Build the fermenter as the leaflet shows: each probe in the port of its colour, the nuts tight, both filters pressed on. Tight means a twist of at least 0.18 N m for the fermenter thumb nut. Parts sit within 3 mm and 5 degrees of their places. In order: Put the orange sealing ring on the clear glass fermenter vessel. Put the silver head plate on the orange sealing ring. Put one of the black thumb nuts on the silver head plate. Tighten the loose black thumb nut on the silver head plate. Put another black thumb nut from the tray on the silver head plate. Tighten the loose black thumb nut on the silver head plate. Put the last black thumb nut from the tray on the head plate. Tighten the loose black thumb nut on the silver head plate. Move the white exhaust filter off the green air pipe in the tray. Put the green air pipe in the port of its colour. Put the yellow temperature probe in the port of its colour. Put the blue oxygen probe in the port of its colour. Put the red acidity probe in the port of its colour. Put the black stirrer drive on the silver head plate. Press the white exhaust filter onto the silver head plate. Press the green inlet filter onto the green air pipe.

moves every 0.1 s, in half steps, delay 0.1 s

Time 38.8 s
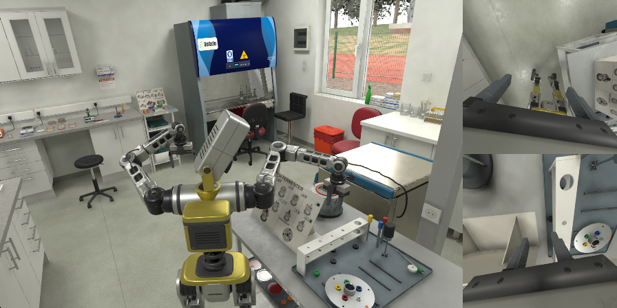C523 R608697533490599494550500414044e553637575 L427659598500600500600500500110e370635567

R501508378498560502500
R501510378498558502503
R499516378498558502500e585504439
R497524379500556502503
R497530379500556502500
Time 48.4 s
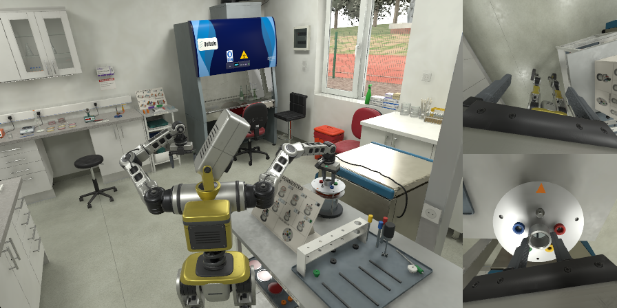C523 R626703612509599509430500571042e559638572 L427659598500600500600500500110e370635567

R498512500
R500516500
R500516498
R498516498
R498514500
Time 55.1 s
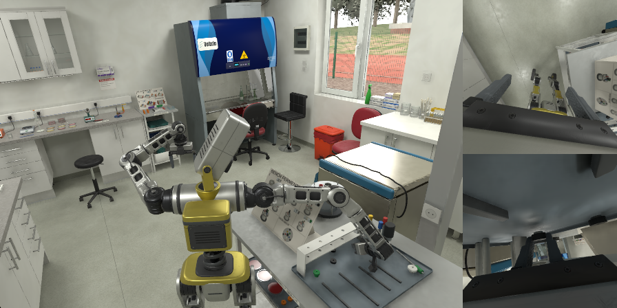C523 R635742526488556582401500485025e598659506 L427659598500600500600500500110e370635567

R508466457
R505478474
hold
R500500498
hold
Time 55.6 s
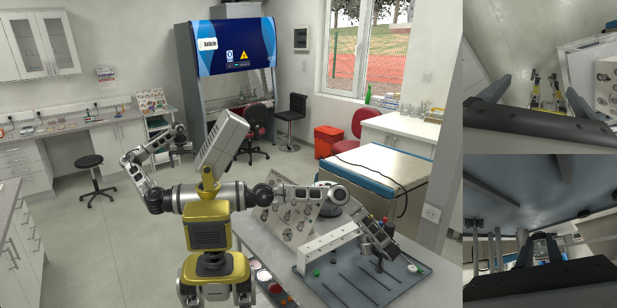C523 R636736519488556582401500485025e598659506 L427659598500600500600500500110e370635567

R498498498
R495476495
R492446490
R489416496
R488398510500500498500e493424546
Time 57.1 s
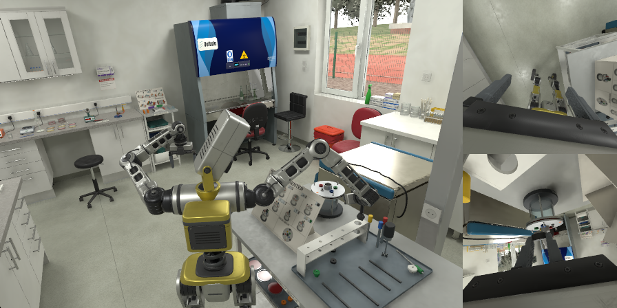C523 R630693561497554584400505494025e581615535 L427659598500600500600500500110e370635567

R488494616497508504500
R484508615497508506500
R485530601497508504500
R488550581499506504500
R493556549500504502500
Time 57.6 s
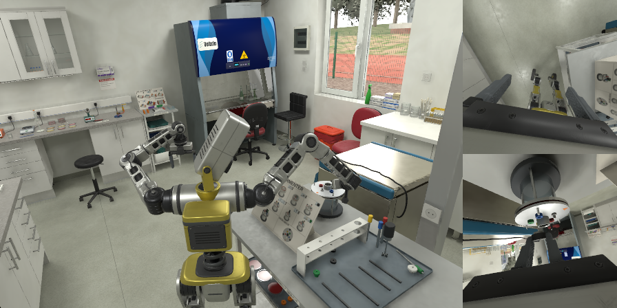C523 R627696590501556583400501500025e575616546 L427659598500600500600500500110e370635567

R498550520
R500530502
R502512498
hold
R500500500
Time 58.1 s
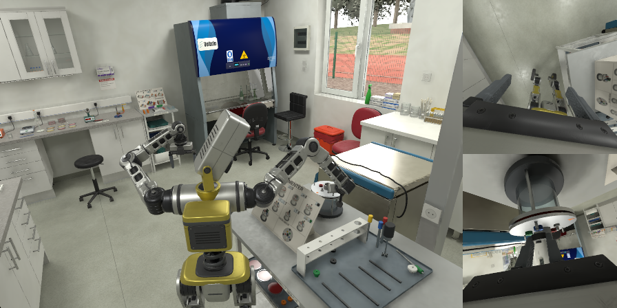C523 R626705594502556583400500502025e577621547 L427659598500600500600500500110e370635567

hold
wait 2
R500504500
R500508502
R502510502
R502510500
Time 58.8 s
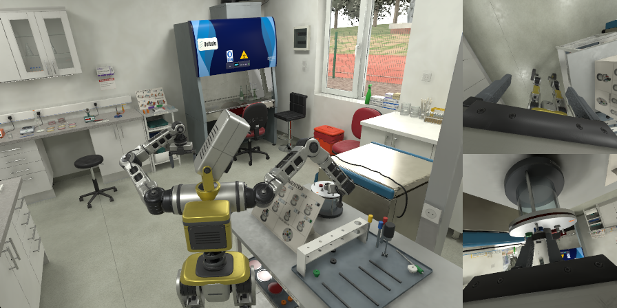C523 R626706595501556583400500501025e578621547 L427659598500600500600500500110e370635567

R500512500
R500516500
R500520500498502502500
R500524500
R500528500
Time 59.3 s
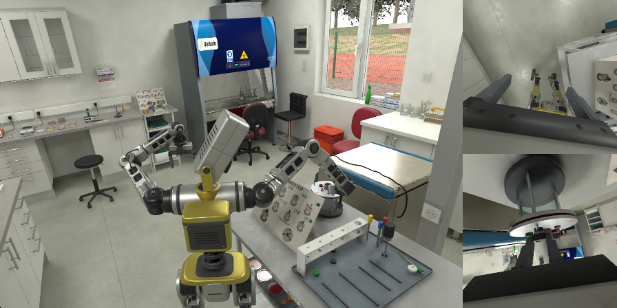C523 R626706595502554584400501502024e578622547 L427659598500600500600500500110e370635567

R500532500
R502518502
hold
hold
hold
R502510502498500502515
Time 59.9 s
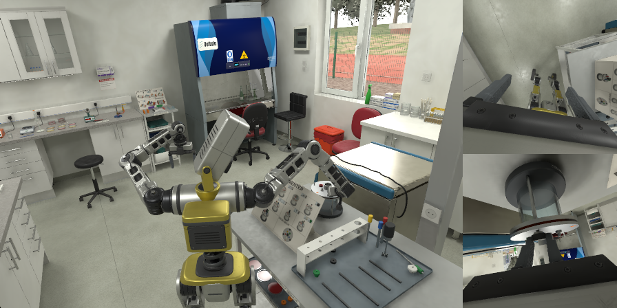C523 R626709594502555583400500502024e579624547 L427659598500600500600500500110e370635567

R502510502498500502509
hold
R500500502
R498498498490500500500
R500500498474500499500
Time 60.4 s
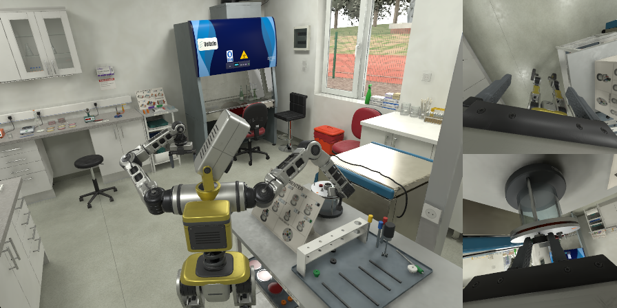C523 R626710594502558581400500502033e579624548 L427659598500600500600500500110e370635567

R500504500457500500500
R500506500447500500500
R501504496443500501500
R501502494441500501500
R501502494441500501500
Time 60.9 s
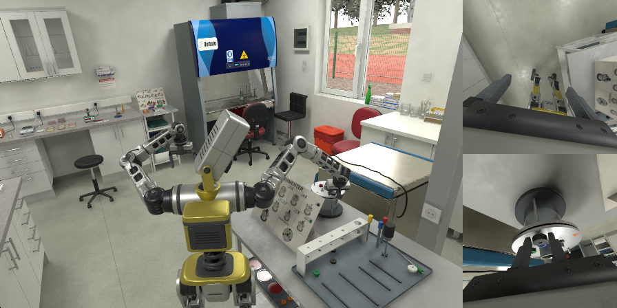C523 R627711594501589546400500502033e565625563 L427659598500600500600500500110e370635567

R499502496441500501500
R499500496443502501500
R501498496449502500500
R501498496465500501500
R501498496484500501500
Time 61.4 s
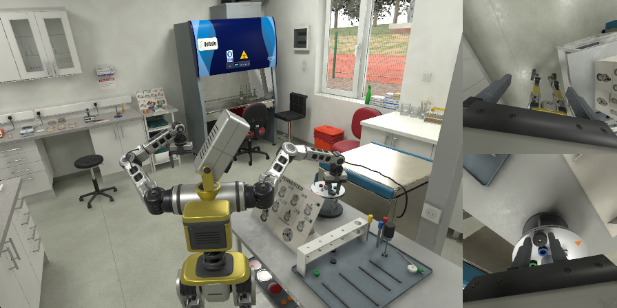C523 R627711593500600501400500502033e559638572 L427659598500600500600500500110e370635567

hold
R500500500
hold
hold
R500498502500460500503
R498496502500418500500
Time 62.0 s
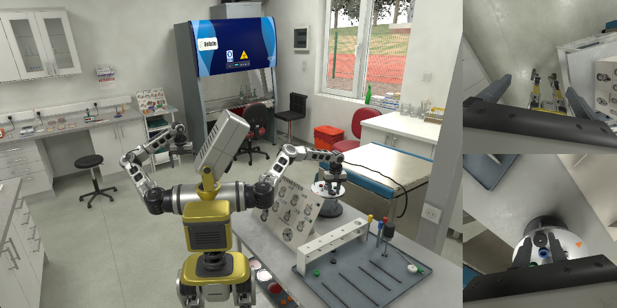C523 R627711592500600499400500491036e560639572 L427659598500600500600500500110e370635567

R498498502502402500495
R500504500500408500500
R500506500500440500500
R500504500500476500491
hold
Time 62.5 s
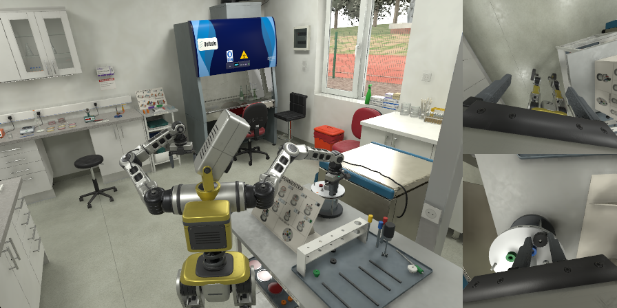C523 R626711592500600500425500434025e560636571 L427659598500600500600500500110e370635567

R502500500500508500500
R502500500500550500500
R502500500500592500500
R500500500500614500500
R500500500500618500500
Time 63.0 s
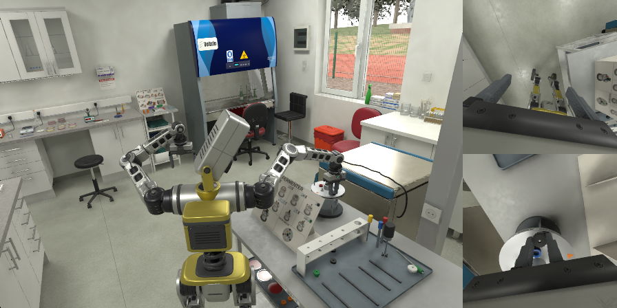C523 R626711592500600500401500483025e559639572 L427659598500600500600500500110e370635567

R500500500500618500500
R498500500500616500500
R498502500500616500500
R498502500500618500500
R498502500500618500500
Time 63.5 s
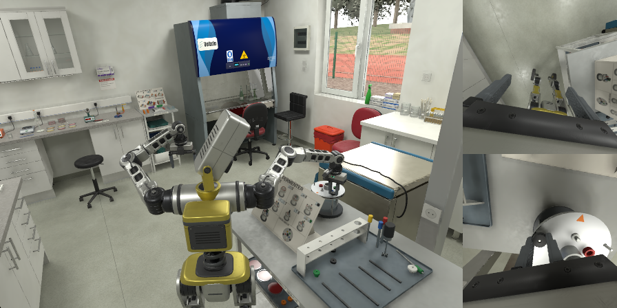C523 R626711592500600500438500579025e558642574 L427659598500600500600500500110e370635567

R498502502500616502500
R496502501500616502500
R496502501500618500500
R498502502500618500500
R498502502500616500500
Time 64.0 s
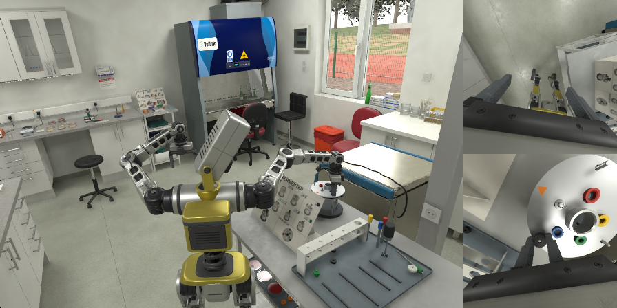C523 R626711592500600500540500592025e557646575 L427659598500600500600500500110e370635567

R498502502502616500500
R498502502502618500500
R497502504500618502500
R497502504500616502500
R497502504502616500500
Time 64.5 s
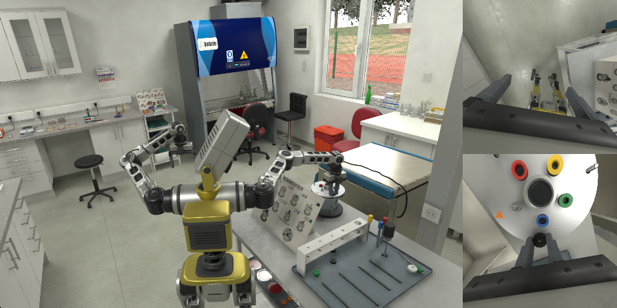C523 R626711592500600499600500510025e557648575 L427659598500600500600500500110e370635567

R497502504502618500500
R499502504500618500500
R499502504500610500500e500500500
R499502504500570500500
R499502504502526500500
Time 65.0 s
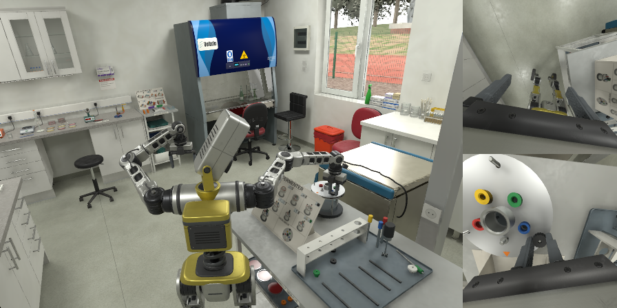C523 R626711592500600499566499425025e556649575 L427659598500600500600500500110e370635567

hold
hold
R499500504500498500507
hold
hold
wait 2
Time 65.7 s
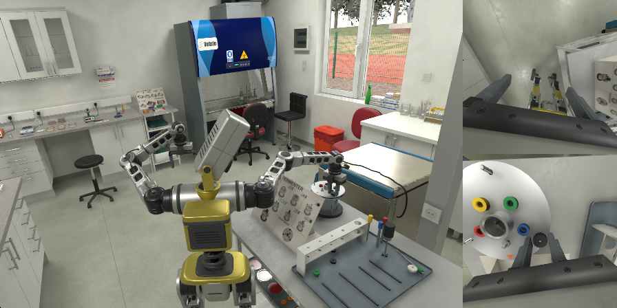C523 R626711593500600500565500424032e556649575 L427659598500600500600500500110e370635567

hold
R500500498500492500500
R502494498500452500500
R502490498500410500500
R500492500500388500500
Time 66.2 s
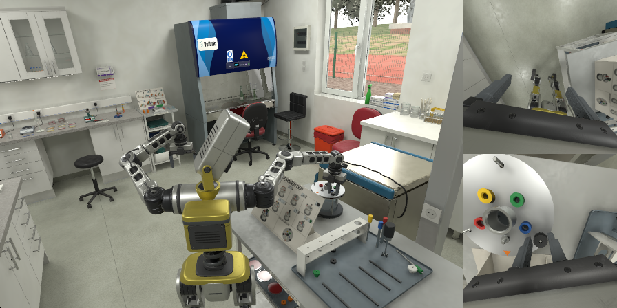C523 R626710593500600500586500450032e556648575 L427659598500600500600500500110e370635567

R500496500500384500500
R500500500500382500500
R500502500500382500500
R500502500500382500500
R500500500500384500500
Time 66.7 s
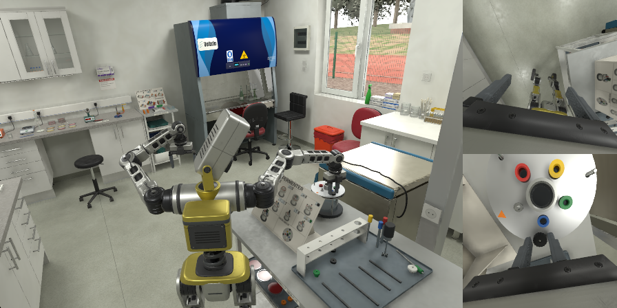C523 R626710593500600500585500552032e557646575 L427659598500600500600500500110e370635567

R500498500500384500500
R500498500500382500500
R500500498500382500500
R500500498500384500500e503486496
R500500500500384500500e503482494
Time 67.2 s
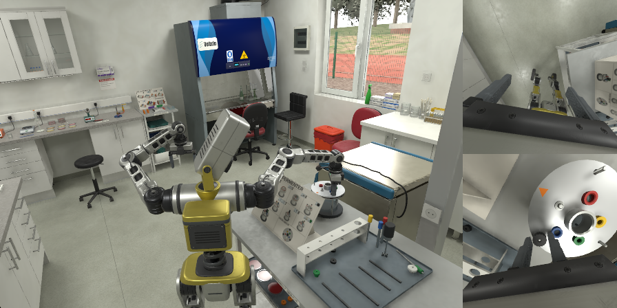C523 R626710592500600500496500600032e557643574 L427659598500600500600500500110e370635567

R500500502500382500500
R500500502500382500500
R500500500500382500500
R500500498500384500500
R500500500500384500500
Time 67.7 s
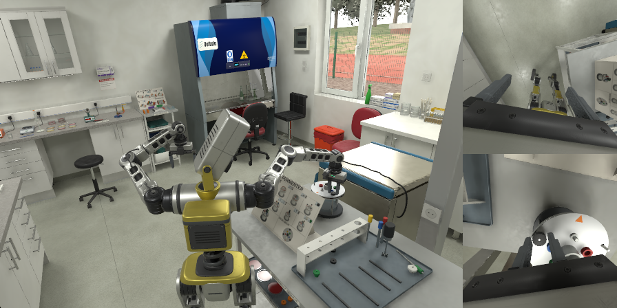C523 R626710592500600500410500544032e558640573 L427659598500600500600500500110e370635567

R500500500500384500500
R500502500500382500500
R500504500500382500500
R500508500500390500500
R500506500500430500500
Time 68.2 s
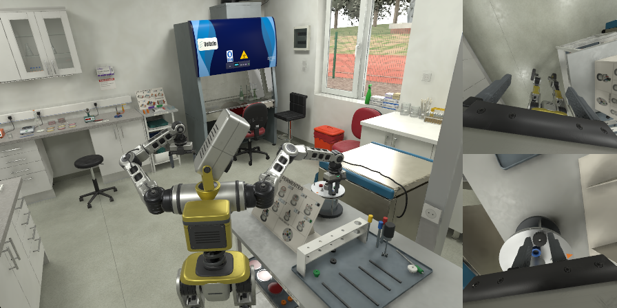C523 R626711592500600500417500444032e560637571 L427659598500600500600500500110e370635567

R500502500500474500491
R500500500
hold
hold
R500500500500508500500
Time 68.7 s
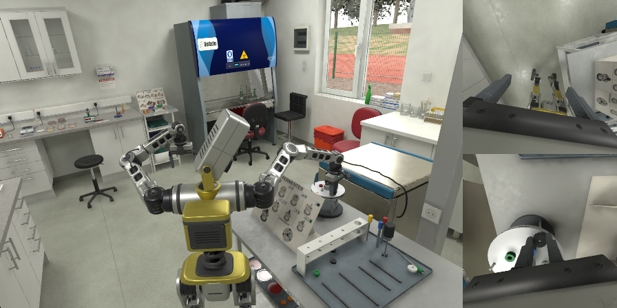C523 R626711592500600500424500434025e560637571 L427659598500600500600500500110e370635567

R500500500500548500497
R500500500500592500500
R500500500500612500500
R500500500500616500500
R500500500500618500500
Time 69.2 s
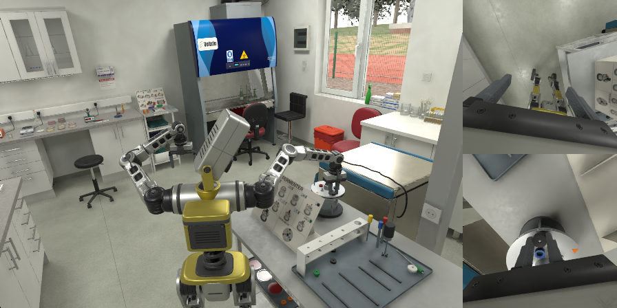C523 R626711592500600500400500505025e559640573 L427659598500600500600500500110e370635567

R500500500500618500500
R500500500500616500500
R500500500500616500500
R500500500500618500500
R500500502500618500500
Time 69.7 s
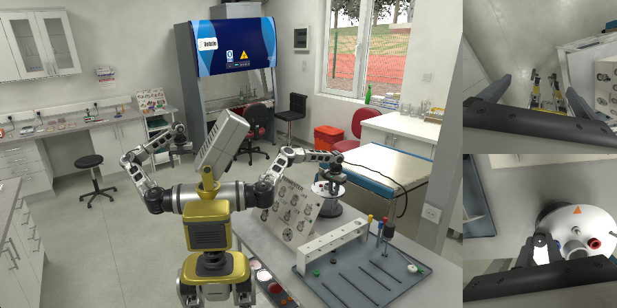C523 R626711592500600500456500590025e558643574 L427659598500600500600500500110e370635567

R500500502500618500500
R500500502500616500500
R500500502500616498500
R500500502500618498500
R500500502500618500500
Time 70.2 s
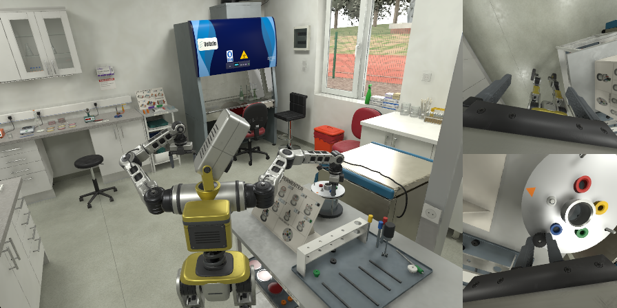C523 R626711592500600500558500581025e557646575 L427659598500600500600500500110e370635567

R500500502500616500500
R500500502500616500500
R500500502500618500500
R500500502502618500500
R500500502502618500500
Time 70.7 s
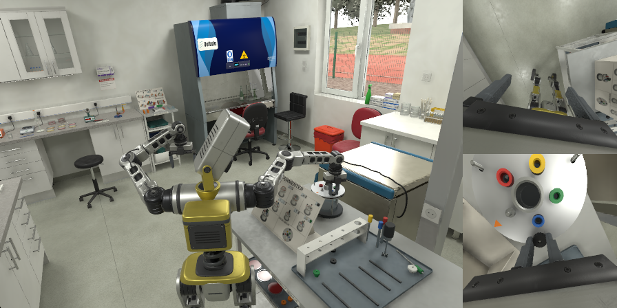C523 R626711592500600500599500488025e557649575 L427659598500600500600500500110e370635567

R499500504500618500500
R499500504500608500500
R500500502500568500500
R500500502500526500500
hold
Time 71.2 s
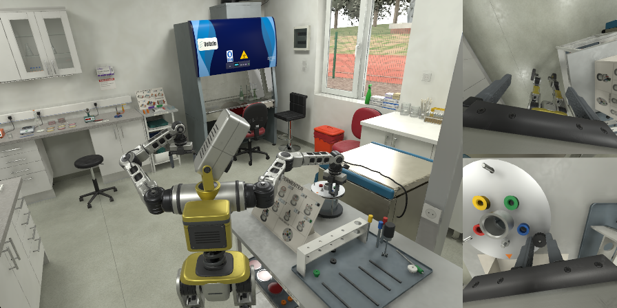C523 R626711592500600500565500424025e556650575 L427659598500600500600500500110e370635567

hold
R500500502500500500507
hold
R500498500500492500500
R500494500500452500500
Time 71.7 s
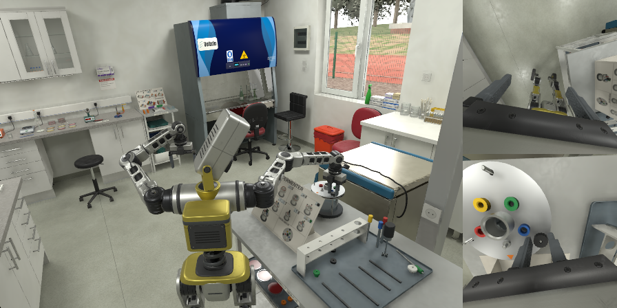C523 R626711593500600500567500425032e556650575 L427659598500600500600500500110e370635567

R500490500502408500500e500482498
R500492500502386500500e502484498
R502498498500384500500e503488496
R502500500498384498500
R500500500500382500500
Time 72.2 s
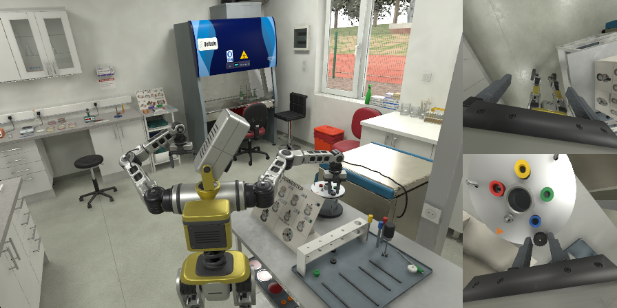C523 R626710593500600500599500511032e557646575 L427660598500600500600500500110e370635567

R498500500500382500500
R500500498500384500500
R500500500500384500500
R502500500500382500500
R500500500500382500500
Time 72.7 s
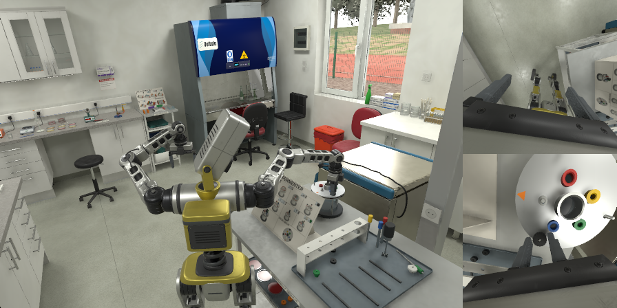C523 R626710593500600500537500593032e557644574 L427659598500600500600500500110e370635567

R500500500500384500500
R500500500500384500500
R500500500500382500500
R498500500500382500500
R500500500500384500500e503480493
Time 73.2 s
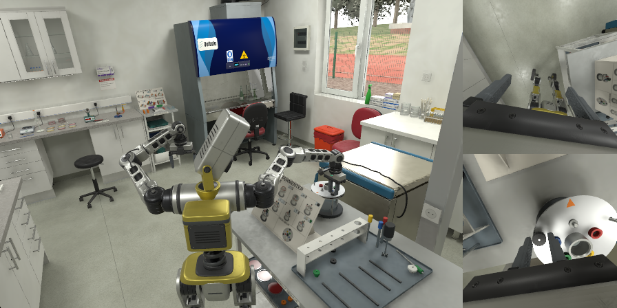C523 R626710592500600500437500577032e558642574 L427659598500600500600500500110e370635567

R500500500500384500500e505480493
R500500500500382500500
R500500500500382500500
R500502500500384500500
R500504500500384500500
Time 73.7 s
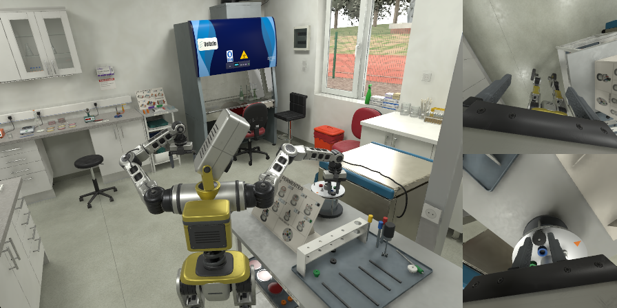C523 R626710593500600500402500481032e559638572 L427659598500600500600500500110e370635567

R500508500500390500500
R500506500500430500500
R500504500500474500491
R500502500
hold
